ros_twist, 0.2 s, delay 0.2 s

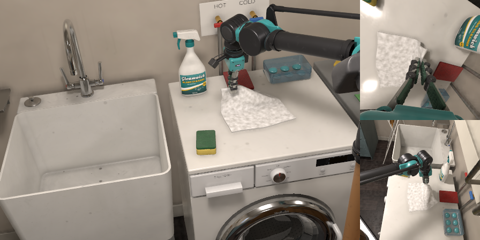R 406 768 951, 12 14 -98, 63 75 19, 4. Camera -796 -5 1854, 61 53 -59, 60 -79 -9

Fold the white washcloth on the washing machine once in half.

twist: {linear: {x: -0.088, y: -0.087, z: -0.095}, angular: {x: 0.26, y: -0.22, z: -0.04}}
gripper: {position: 0.000}
